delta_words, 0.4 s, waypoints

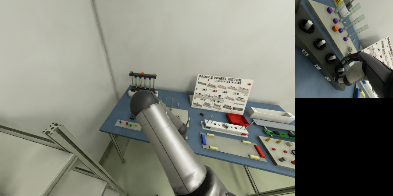R 204 610 369, 17 99 -4, 24 0 97, 39, tips 12 14 104, 20 67 105, 5 64 105, -8 33 53. Base. Head -24 40. Camera 1509, 0 64 77, 100 0 0

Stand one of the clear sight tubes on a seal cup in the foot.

R left 2 up 17 away 3 close 1t501500500i500498500m500500500r500500501 B500500500
